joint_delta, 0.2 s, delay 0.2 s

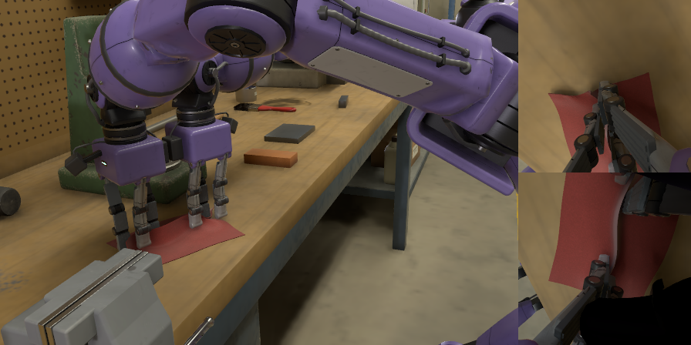R joints 129 27 -82 84 -82 85 -160, 543 178 27, 0 0 -100, 90 -44 0, 1. L joints -30 138 51 92 117 -67 -83, 598 294 27, 0 0 -100, 91 -42 0, 1. Torso joints 338. Camera 97 872 394, 41 -85 -34, -91 -42 -5

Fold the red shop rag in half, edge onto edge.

R538519519464537537612504 L526521532441528429480503 T499
